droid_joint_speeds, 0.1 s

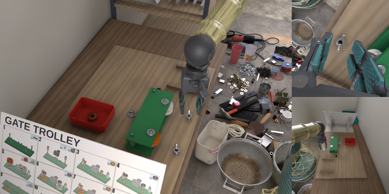R joints 129 31 62 127 -65 -67 -35, 527 -20 75, 0 0 -100, 89 46 0, 40. Torso joints 413. Camera 287 699 875, 35 -61 -72, -86 -50 1

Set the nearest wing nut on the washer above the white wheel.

[-0.01, -0.02, -0.03, 0.01, -0.03, 0.04, 0.06, 0.64, -0.001]
